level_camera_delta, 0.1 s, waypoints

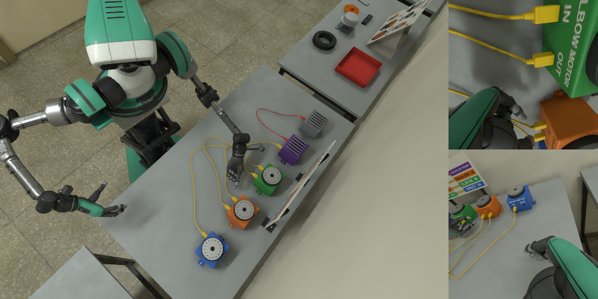R -350 1017 266, 47 57 68, 65 29 -70, 96, tips 15 -12 123, 21 106 124, 4 106 125, -13 107 122, -28 104 102. L 155 1140 361, -13 10 -99, 1 -100 -10, 12, tips 14 -30 124, 15 -68 125, 6 -44 66, -10 -42 60, -22 -41 54. Base. Camera 1207, 8 90 43, 100 -9 0

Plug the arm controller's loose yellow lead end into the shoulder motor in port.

R500500499499500501500t500500500 L493466549507520486501t501502501i500499500m500501506r500501505l501502503 B500500500
